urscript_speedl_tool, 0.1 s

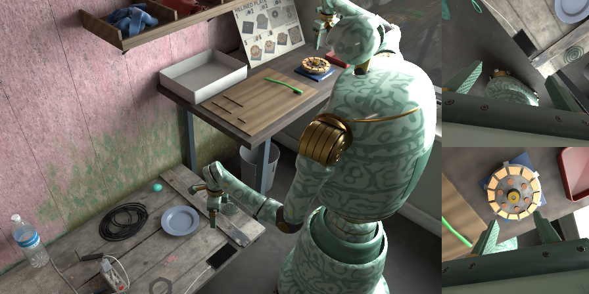R 467 774 1605, 0 100 1, 87 0 48, 60. L -23 1116 896, 0 100 0, 16 0 99, 110. Base. Camera 1746, 0 66 75, 100 0 0

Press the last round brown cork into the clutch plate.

speedl(in_tool([-0.009, -0.005, -0.006, 0.02, 0.00, 0.00]), a=5) # right
rq_move(33) # right
speedl(in_tool([0.000, 0.000, 0.000, 0.00, 0.00, 0.00]), a=5) # left
rq_move(0) # left
set_base([0.000, 0.000, 0.00])
